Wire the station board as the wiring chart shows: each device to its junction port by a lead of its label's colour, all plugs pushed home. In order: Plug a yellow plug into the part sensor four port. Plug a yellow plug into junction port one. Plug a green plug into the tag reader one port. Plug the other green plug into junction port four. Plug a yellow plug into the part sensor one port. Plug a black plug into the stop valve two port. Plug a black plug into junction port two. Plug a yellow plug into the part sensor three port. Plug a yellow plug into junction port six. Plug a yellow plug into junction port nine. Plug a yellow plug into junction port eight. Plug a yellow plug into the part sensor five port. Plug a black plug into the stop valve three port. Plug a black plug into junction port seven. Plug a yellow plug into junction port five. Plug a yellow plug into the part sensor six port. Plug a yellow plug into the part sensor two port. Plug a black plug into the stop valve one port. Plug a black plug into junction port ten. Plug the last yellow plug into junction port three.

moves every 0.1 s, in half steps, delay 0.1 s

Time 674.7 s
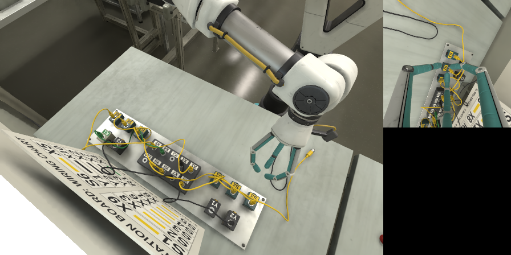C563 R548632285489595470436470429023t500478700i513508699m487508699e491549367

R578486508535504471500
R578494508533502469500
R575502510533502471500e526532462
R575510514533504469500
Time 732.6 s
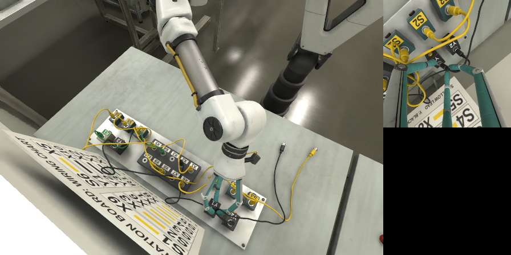C563 R512647260484580442490441420026t500463700i509505700m491506700e483560376

Ri497499499
Ri499500499m504498500
Ri493496498m504498499
hold
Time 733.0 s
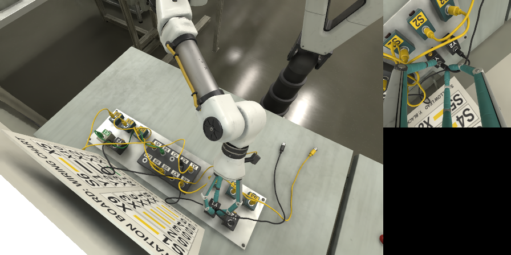C563 R511647260484580442490441420026t500463700i509505700m491505701e483560376

hold
Ri493496498m503499499
Ri493496498
hold
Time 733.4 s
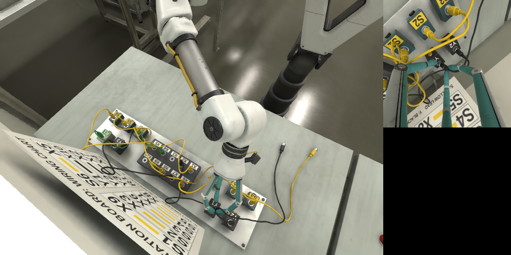C563 R512647259484580442490441420024t500463700i506504700m491503700e483560376

hold
Ri493496497
Ri494497497
hold
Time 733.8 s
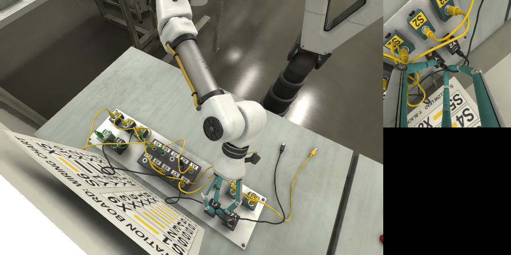C563 R512647259484580442490441420023t500463700i505503700m490503700e483560376

Ri495497497
Ri496498498
hold
Ri496499499
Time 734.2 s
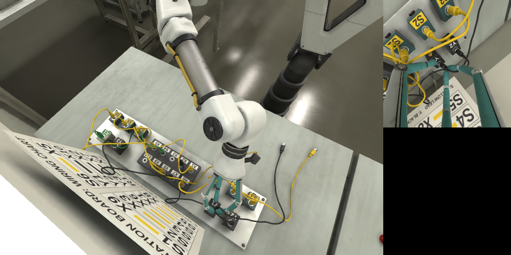C563 R512647259484580442490441420023t500463700i505503699m490503700e483560376

hold
hold
Ri496499499
hold
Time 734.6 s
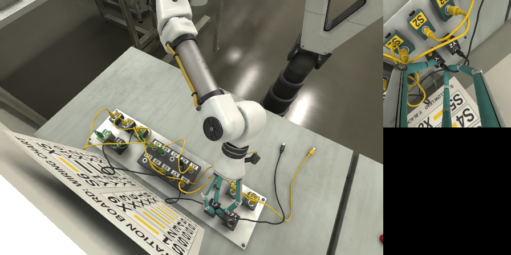C563 R512647260484580442490441420023t500463700i506503699m491503700e483560376

Ri503503500m498503500
Ri503503499m498503499
Ri504502499
Ri505502500
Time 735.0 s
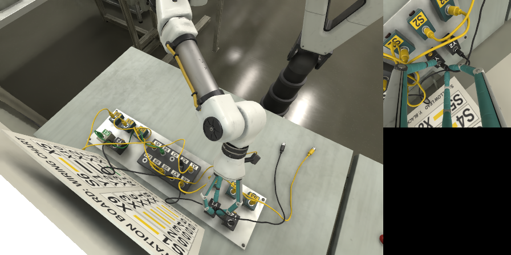C563 R511647260484580443490441420027t500463700i508506699m489506700e483560376

Ri504501500
hold
Ri499499501
Ri496498501
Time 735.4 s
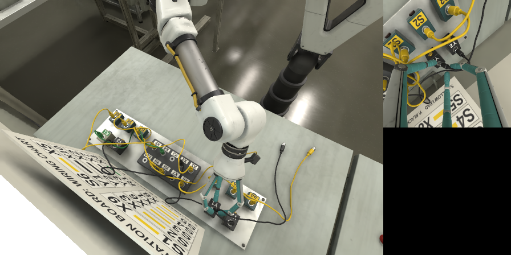C563 R511647260484580443490441420031t500463700i513507699m489506699e483560376

hold
Ri495498500
Ri495498499
Ri496499498
